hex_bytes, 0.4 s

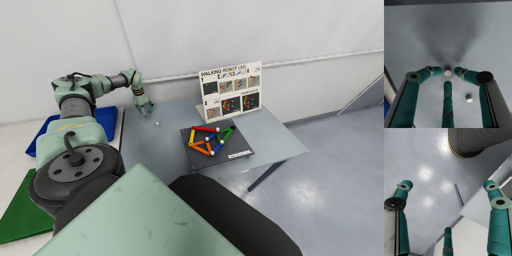R 460 235 23, 0 100 0, -32 0 95, 142, tips 0 -82 147, 71 41 147, -71 41 147. L -294 553 615, 0 100 0, 72 0 69, 29, tips 0 22 146, 19 -11 147, -19 -11 147. Base. Head 37 48. Camera 583, 0 75 66, 100 0 0

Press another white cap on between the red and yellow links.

80080080080080080000080080080080080080080080080080580086E800800800CCA800800800800800800800800800800800800800800
